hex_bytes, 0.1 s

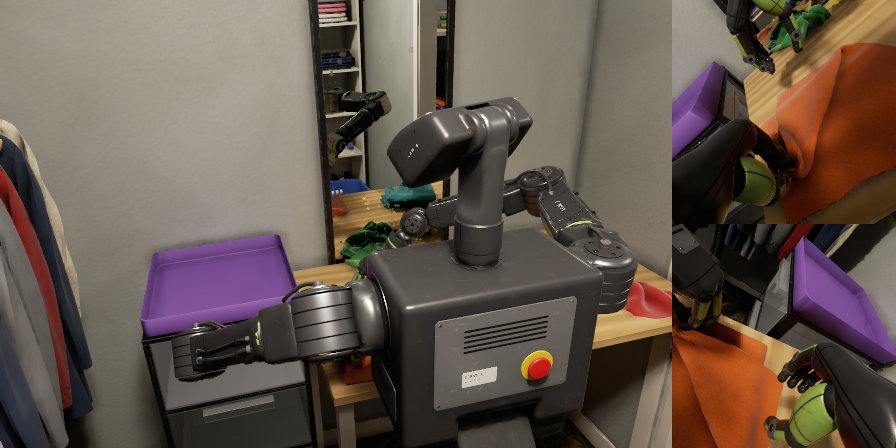R 56 687 1115, 0 100 1, -100 0 5, 43, tips 15 18 124, 21 76 125, 4 76 125, -13 77 122, -28 79 110. L -2 749 947, -2 99 11, 17 11 -98, 0, tips 11 -45 122, 21 -57 127, 4 -57 126, -12 -48 121, -27 -50 110. Base. Camera 1580, -2 40 92, 100 6 0

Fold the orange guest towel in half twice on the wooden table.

7D584D7FD7FC81478B853800800800800800800800800800800800800800800800800800800800800800FFF800800800800800800800800800800800800800800800800800800
